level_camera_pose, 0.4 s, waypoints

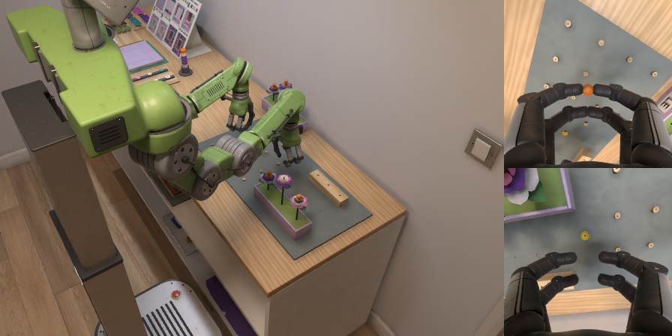R 128 1080 1175, 0 100 -1, -44 1 90, 27, tips 19 -22 130, 18 22 131, -18 22 131, -18 -22 131. L -36 1069 1333, 1 100 0, 52 0 86, 10, tips 19 12 130, 18 -13 131, -18 -6 130, -18 6 130. Base. Camera 1180, 0 69 72, 100 0 0
R532770544500600499456501590027t500500500i500500500m500500500r500500500 L491767583501600500552500586010t500500500i500500500m500500500r500500500 B500500500

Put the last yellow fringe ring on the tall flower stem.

R531792541500600500456500590028t500499500i500499500m500499500r500501499 L491767583500600500552500586000t500496498i500505498m500505497r500495497
